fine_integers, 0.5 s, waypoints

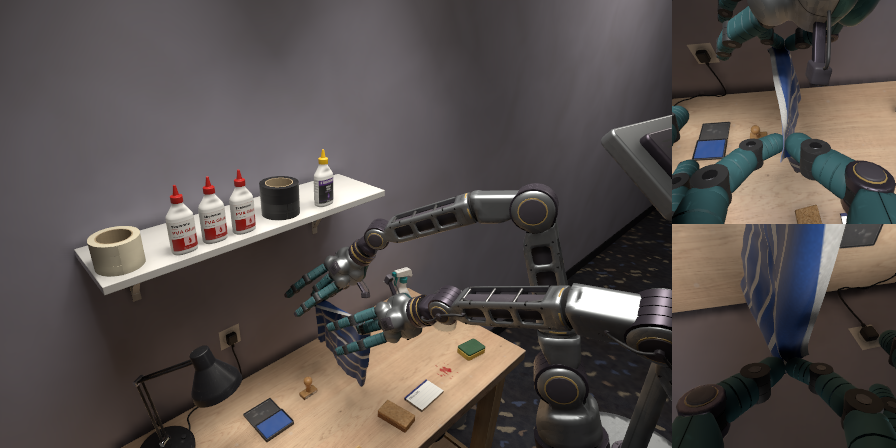R 277 -926 1215, 22 -54 -81, 97 3 24, 0, tips 0 -13 233, 37 124 232, 0 14 235, -37 124 232. L 291 -689 1230, 1 -78 -62, -100 4 -8, 0, tips 0 17 233, 37 -124 232, 0 -10 236, -37 -124 232. Camera 1111 103 2103, -60 -68 -42, -75 66 -1
27691,-92592,121465,18385,17651,-3006,0,0,-1346,23266,3685,12414,23193,0,1438,23544,-3685,12415,23193,29104,-68927,122968,16273,-17658,8666,0,0,1671,23275,3685,-12414,23219,0,-1015,23615,-3685,-12417,23217

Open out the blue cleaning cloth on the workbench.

31619,-96285,119880,17511,17376,-2924,0,0,-365,22873,3685,12455,23191,0,36,22945,-3685,12456,23190,31956,-72000,121916,17874,-17949,8904,0,0,705,22910,3685,-12451,23173,0,566,22944,-3685,-12452,23171
